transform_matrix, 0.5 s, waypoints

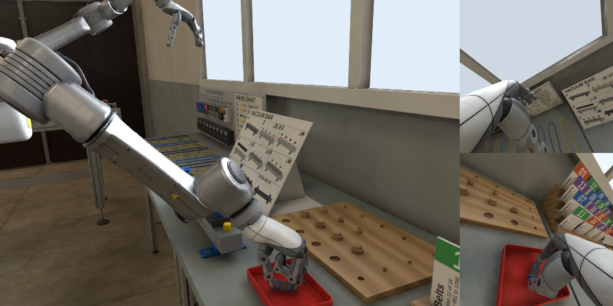R 473 -794 5, 0 0 -100, 68 -73 0, 11, tips 15 32 134, 16 69 135, 7 48 67, -11 46 60. L 674 -29 506, 0 0 -100, -100 0 0, 104, tips 9 10 133, 25 -112 135, 6 -113 135, -11 -113 131. Camera 85 -1242 415, 51 82 -24, 84 -54 -5
right matrix: 0.731 0.683 -0.002 0.473 0.683 -0.731 -0.001 -0.794 -0.002 0.000 -1.000 0.005; gripper: 0.011; thumb: 0.015 0.032 0.134; index: 0.016 0.069 0.135; middle: 0.007 0.048 0.067; ring: -0.011 0.046 0.060
left matrix: 0.000 -1.000 -0.002 0.674 -1.000 0.000 0.002 -0.029 -0.002 0.002 -1.000 0.506; gripper: 0.104; thumb: 0.009 0.010 0.133; index: 0.025 -0.112 0.135; middle: 0.006 -0.113 0.135; ring: -0.011 -0.113 0.131

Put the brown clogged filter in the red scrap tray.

right gripper: 0.014; thumb: 0.015 0.029 0.134; index: 0.016 0.071 0.135
left matrix: 0.000 -1.000 -0.002 0.674 -1.000 0.000 0.002 -0.030 -0.002 0.002 -1.000 0.506
